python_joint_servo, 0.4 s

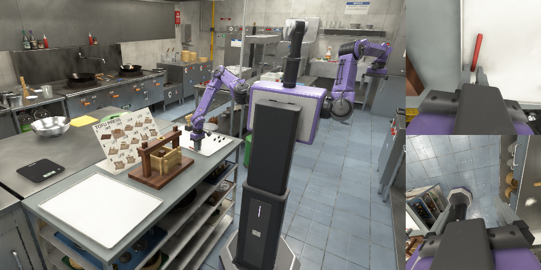R joints 153 -8 -29 77 50 -99 4, 528 -363 458, 0 0 -100, 0 -100 0, 94. L joints 112 46 -56 124 120 -47 -83, 41 522 20, 0 0 -100, 98 -20 0, 17. Torso joints 840. Base. Camera -1225 -269 805, 78 46 -42, 52 -86 2
right.servo_j([2.673, -0.132, -0.511, 1.344, 0.865, -1.733, 0.070])
right.gripper.move(0.094)
left.servo_j([1.957, 0.803, -0.975, 2.169, 2.099, -0.816, -1.445])
left.gripper.move(0.017)
torso.move(0.840)
base.move(0.000, 0.000, 0.000)

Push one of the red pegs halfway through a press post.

left.servo_j([1.950, 0.813, -0.965, 2.162, 2.106, -0.811, -1.455])
